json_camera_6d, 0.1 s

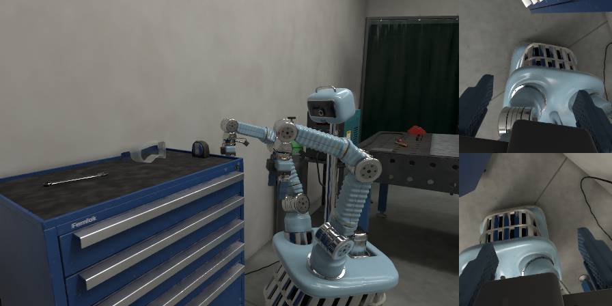R 2 81 1424, 2 98 19, -15 -19 97, 94. L 171 132 1002, -7 94 34, -17 -35 92, 94. Camera 1190, -2 -98 -19
{"right": {"position": [0.002, 0.081, 1.424], "rotation": [-0.989, 0.048, -0.141, -0.147, -0.186, 0.971], "gripper": 0.094}, "left": {"position": [0.171, 0.132, 1.002], "rotation": [-0.984, -0.010, -0.180, -0.165, -0.347, 0.923], "gripper": 0.094}}

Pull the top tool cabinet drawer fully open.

{"right": {"position": [0.002, 0.081, 1.424], "rotation": [-0.989, 0.047, -0.141, -0.148, -0.186, 0.971], "gripper": 0.094}, "left": {"position": [0.173, 0.138, 0.970], "rotation": [-0.973, -0.053, -0.226, -0.174, -0.480, 0.860], "gripper": 0.094}}
